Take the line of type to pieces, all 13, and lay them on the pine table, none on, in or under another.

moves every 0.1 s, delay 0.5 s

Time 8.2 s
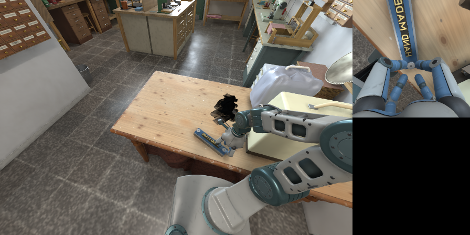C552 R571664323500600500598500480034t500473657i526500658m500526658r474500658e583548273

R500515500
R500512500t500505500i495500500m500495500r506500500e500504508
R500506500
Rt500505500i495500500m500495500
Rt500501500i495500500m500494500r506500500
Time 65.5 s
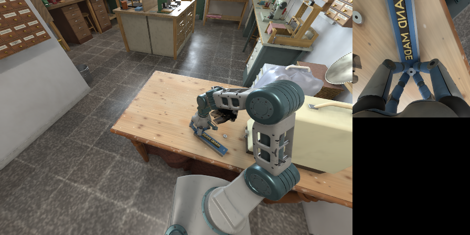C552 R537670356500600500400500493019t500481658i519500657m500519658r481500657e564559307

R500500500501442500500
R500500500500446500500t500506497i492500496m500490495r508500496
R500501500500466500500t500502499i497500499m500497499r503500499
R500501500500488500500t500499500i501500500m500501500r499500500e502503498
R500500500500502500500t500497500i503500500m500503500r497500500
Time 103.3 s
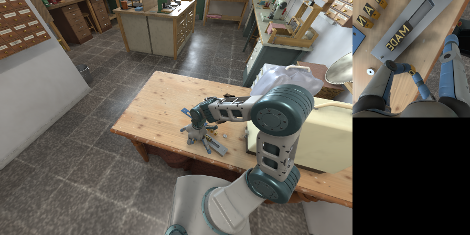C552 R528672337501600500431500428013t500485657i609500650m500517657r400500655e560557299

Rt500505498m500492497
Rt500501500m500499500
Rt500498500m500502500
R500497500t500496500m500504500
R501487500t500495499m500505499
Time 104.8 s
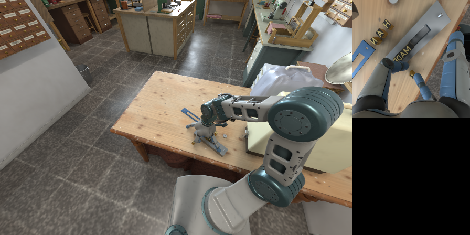C552 R543664339500600500431500428026t500478657i618500643m500522657r387500647e572552291

Rr499500500
R500500500
R500504500
R501510499
R501513499
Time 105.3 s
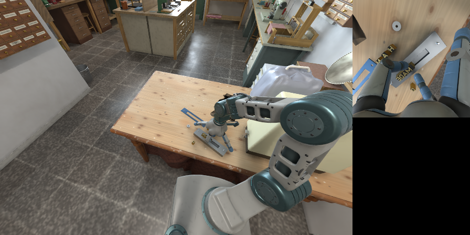C552 R554665340500600500431500428027t500477658i623500639m500523657r377500638e575552290

R501511499
R501508499t500505500m500490500
R500505500
R500503500t500505500m500495500
Rt500506500
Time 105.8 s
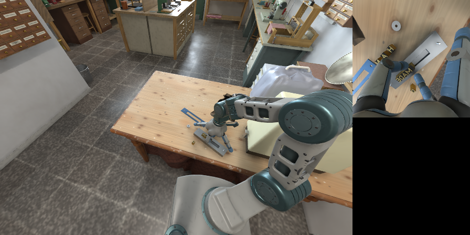C552 R554668339500600500431500428027t500477658i624500638m500523657r376500638e575553292

Rt500502499m500496498
Rt500505497i498500502m500489495r502500502
Rt500507495i494500505m500483491r506500505
R500499500t500509495i493500506m500483491r507500506
R500496500i493500506m500484492r507500506
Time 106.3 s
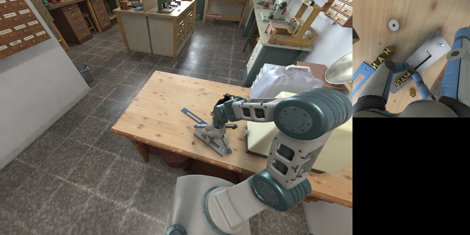C552 R554671339500600500431500428016t500482658i624500638m500517658r376500638e574554293

R500492500i493500505r507500505
R500486500i493500505r507500505
R499483499i493500505m500485492r507500505
R492484492i493500505r507500505
R481488485i493500505r507500505
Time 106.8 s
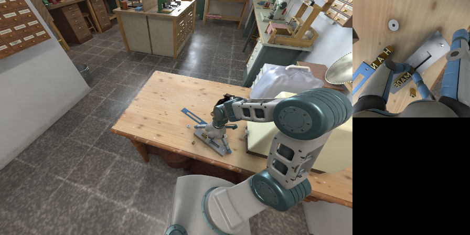C552 R554671339500600500431500428013t500484657i618500643m500515657r381500643e574554293

R468494488
R458498498i499500501
R454500510i503500498r500500499
R454501516
R459508517r500500499e474512524
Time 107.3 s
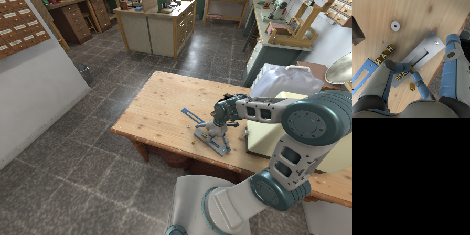C552 R552664337500600500430500428013t500483657i609500650m500515657r391500650e575551287

R466516514r505500503
R481522508t500508496r508500504
R493524504
R499521501
R500515500
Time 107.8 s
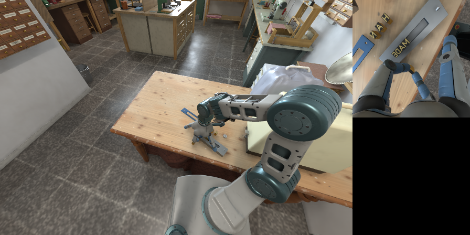C552 R530663339500600500431500428013t500483657i608500651m500515657r395500652e564554296

R500508500
hold
hold
Rt500506497m500488494
Rt500502499m500496498
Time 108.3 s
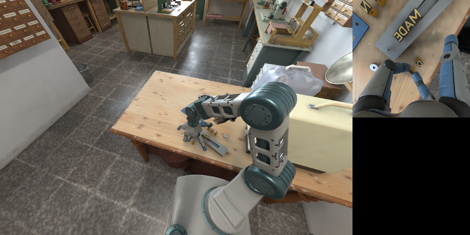C552 R522674342500600500431500428013t500483657i609500651m500515657r402500656e556559304

Rt500499500m500501500
R501498500t500497500m500503500
R501490500t500495500m500505500
R502480500
R512475500t500498500i504500497m500504500r494500497
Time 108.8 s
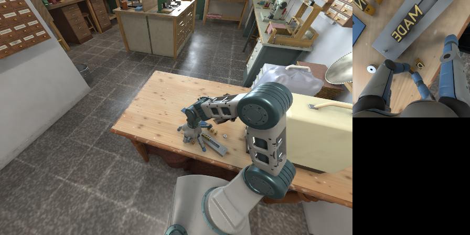C552 R523675342500600500431500428013t500483657i609500651m500515657r403500656e556559304

R526477499i507500495m500503500r484500491
R538486499i510500492r482500489
R544495499t500499500i510500492r483500489
R542499500i509500492m500501500r488500491
R537500499r491500493
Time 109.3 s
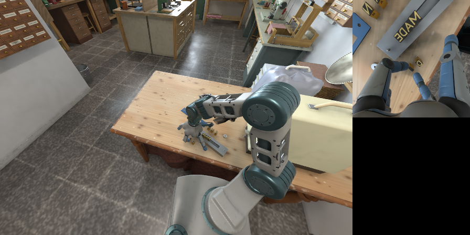C552 R525668342500600500431500428024t500478657i609500650m500521657r402500655e560556300

R530501499r495500495
R522502500i502500498
R512501500r498500498
hold
R501500500
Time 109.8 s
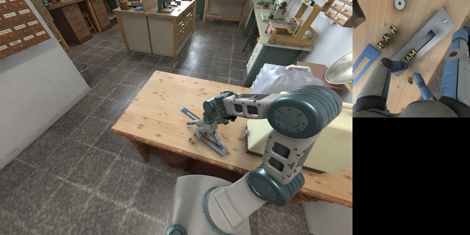C552 R545664342500600500431500428027t500477657i622500640m500523657r379500641e571553293

hold
hold
R500506500
R501512500
R501513499
R501511499t500505500m500495500
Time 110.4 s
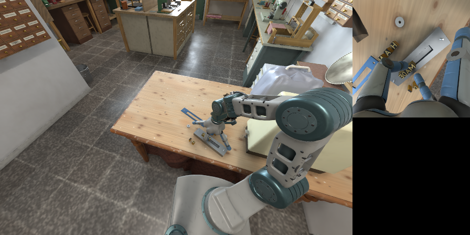C552 R551665342500600500431500428027t500477657i624500638m500523657r376500638e574553292

R500507499t500510500
R500504500
Rt500504500m500495500
Rm500499500
Rt500504498i499500501m500493497r501500501
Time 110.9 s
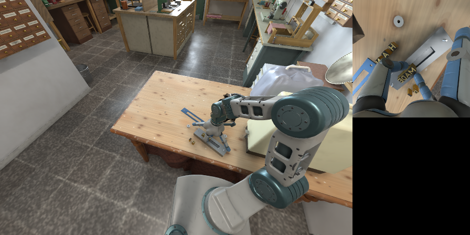C552 R551670342500600500431500428026t500478657i624500638m500522657r376500638e573554295

Rt500508496i496500504m500488494r504500504
Rt500510495i493500506m500485492r507500506
R500498500i493500506r507500506
R500494500t500510495i493500506m500485492r507500506
R500489500i493500505r507500505
R500484500i493500505r507500505
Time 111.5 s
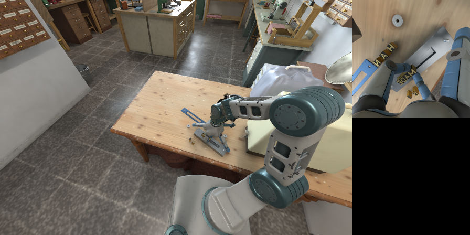C552 R551671341500600500431500428014t500485657i623500639m500518657r377500639e572554295

R495483495i494500504r506500504
R486486486i493500504r507500504
R473491486
R460496496i494500504r506500504
R452499509i493500504r507500504e477506518
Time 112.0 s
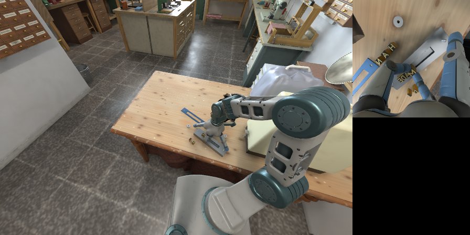C552 R552667341500600500431500428013t500485657i612500648m500517657r388500648e574553293

R451500517e473510524
R454503520i498500501r502500501e472511526
R458509520i499500500r501500500e471513527
R469517515e475513523
R484524508i498500500r502500500e483512516
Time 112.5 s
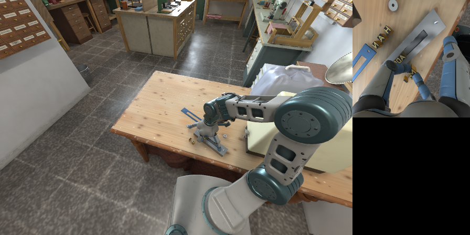C552 R536663339500600500431500428013t500485657i604500653m500517657r396500653e569552293

R495525503i497500501r503500501
R500520500
R501512500
R501505500
hold
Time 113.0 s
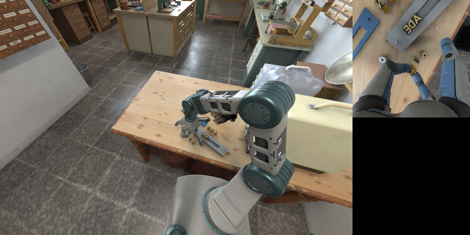C552 R518669347501600500431500428013t500485657i600500655m500517657r400500655e555559305

hold
Rt500505498m500492497
Rt500501500m500501500
Rt500498500m500502500
R500499500t500496500m500504500
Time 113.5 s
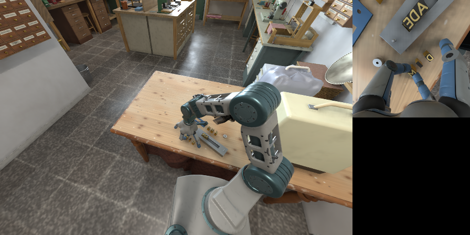C552 R518675347500600500431500428013t500485657i598500655m500517657r402500655e553561307

R500489500t500493500i508500496m500505500r492500496
R502479499t500493500i517500490r483500490
R515475498t500496500i518500489m500502500r482500489
R529478498i517500488r483500488
R541486498i512500491r488500491
R546495496
R544500496i505500496r495500496
R539500497
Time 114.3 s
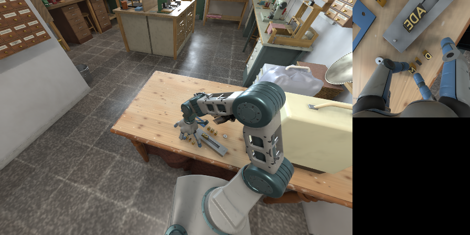C552 R519670347500600500431500428027t500478657i608500650m500523658r392500650e557558304

R532501498
R524501498
R514502499
hold
R500500500
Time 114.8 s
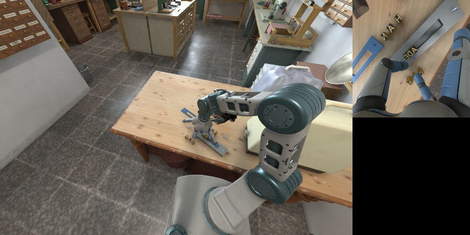C552 R540665345500600500431500428027t500477657i623500639m500523658r377500639e569554296

hold
hold
R500506499
R501512499
R501514499
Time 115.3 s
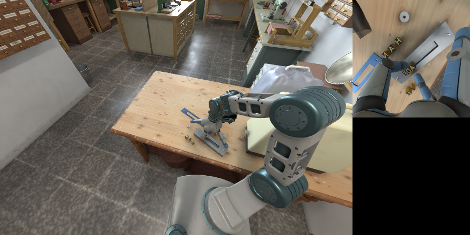C552 R548665345500600500431500428027t500477657i624500638m500523658r376500638e572554295

R500511500t500504500m500495500
R500507500
R500503500t500504500m500495500
Rt500505500m500495500
Rm500495500
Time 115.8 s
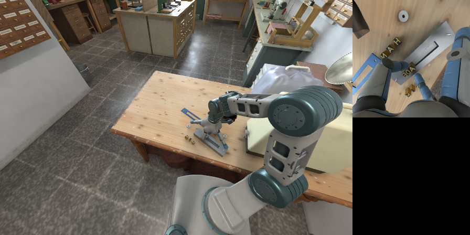C552 R548668344500600500431500428027t500477657i624500638m500523658r376500638e571555297

Rt500505500
Rt500503498m500494497r501500501
Rt500506496i496500503m500488493r504500503
R500499500t500509494i493500506m500484490r507500506
R500494500m500485492
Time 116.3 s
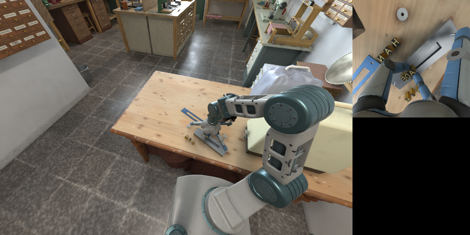C552 R548671344500600500431500428016t500483657i624500638m500518658r376500638e571555298

R500489500i493500505r507500505
R500484500t500509496i493500505r507500505
R494483494i493500505r507500505
R483486484i493500505m500485492r507500505
R469491484i493500505r507500505
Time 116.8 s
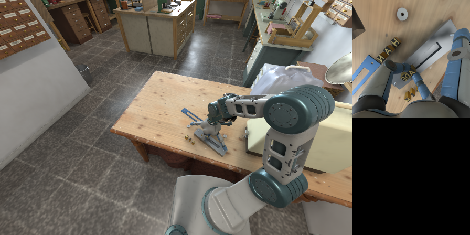C552 R548671344500600500431500428013t500484657i620500642m500516657r380500642e571555297

R456496494i493500504r507500504
R447499505i493500504r507500504e474508517
R444500512i494500503r506500503e471511520
R446502514i494500503r506500503
R449506515
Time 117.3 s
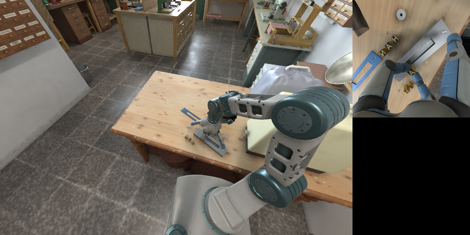C552 R544663340500600500431500428013t500484657i610500649m500516657r390500649e571552292

R459514512i496500502r504500502
R477524507
R492527503
R499522501
R500513500
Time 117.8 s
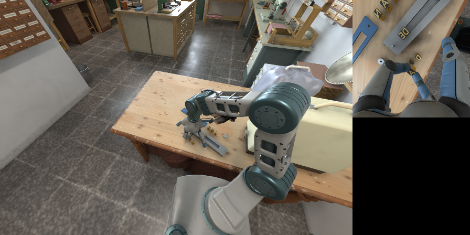C552 R516663344501600500431500428013t500484657i601500654m500516657r399500654e555557303

R501506500
hold
hold
hold
Rt500507497m500489495
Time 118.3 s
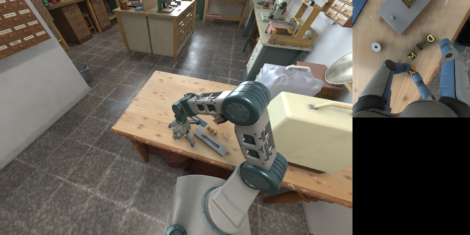C552 R508674347500600500431500428013t500484657i598500656m500516657r402500656e547562309

Rt500502499m500496498
Rt500499500m500501500
R500497500t500497500m500503500
R500486500t500495500m500505500
R503476500
R520475500i507500496m500504500r492500496
R540481500i515500491r485500491
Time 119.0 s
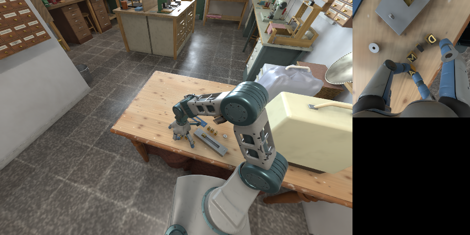C552 R508675347500600500431500428015t500483657i598500656m500517657r402500656e547563309

R552489500t500499500i515500491r480500487
R555496500i514500491r484500489
R552500500i511500492r487500490
R547500500i510500493
R539501500i508500494r495500496
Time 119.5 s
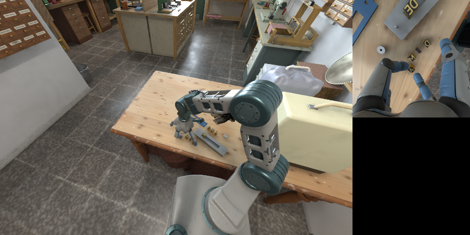C552 R516666347500600500431500428025t500478657i603500653m500522657r396500653e555558304

R529502500
R516501501
Ri501500499r499500499
R500500500
hold
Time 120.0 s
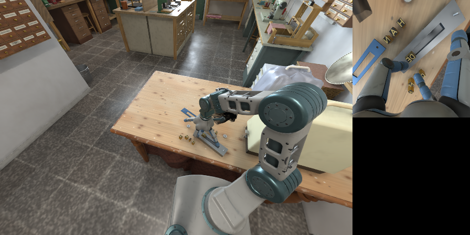C552 R541665347500600500431500428026t500477657i621500640m500523657r378500639e569554298

hold
R500506500
R501512499e498506504
R501514499e499506505
R501511499t500505500m500495500e498505504
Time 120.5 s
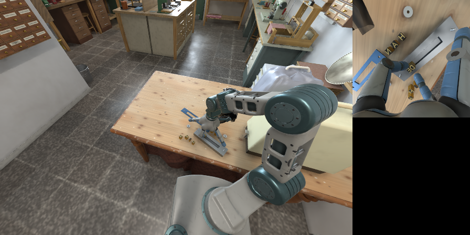C552 R545665347500600500431500428026t500477657i624500639m500523657r376500638e570554297

R500506500t500509500
R500504500t500504500m500495500
Rt500504500m500495500
Rt500501499m500498499
Rt500505498i499500501m500494497r501500501
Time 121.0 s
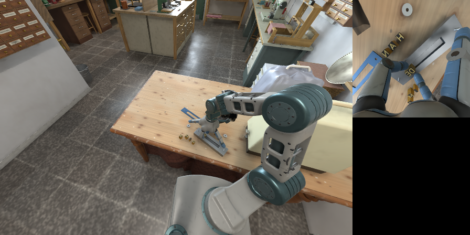C552 R546669347500600500431500428025t500478657i624500638m500522657r376500638e569555299

Rt500508496i496500504m500488494r505500504
Rt500510495i493500506m500485492r507500506
R500498500i493500506r507500506
R500494500i493500506r507500505
R500489500i493500505r507500505
R500484500i493500505r507500505
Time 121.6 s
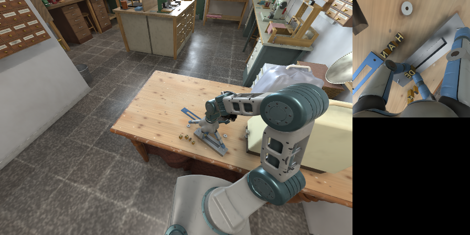C552 R546670347500600500431500428014t500484657i623500639m500517657r377500639e569556300

R497481505r507500505
R491479515i494500504r507500505
R483484527i494500504r507500504
R476492540r506500503
R471498548
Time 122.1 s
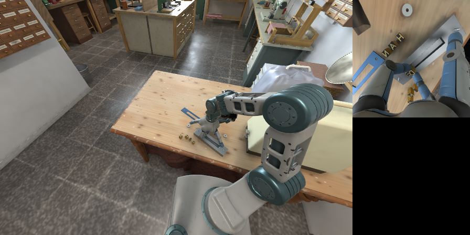C552 R546666347500600500431500428013t500485657i612500648m500517657r388500647e570554297

R469500550i499500500r505500502
R471504548r505500503
R473511545
R479520534i497500502e482524530
R489529517i495500503
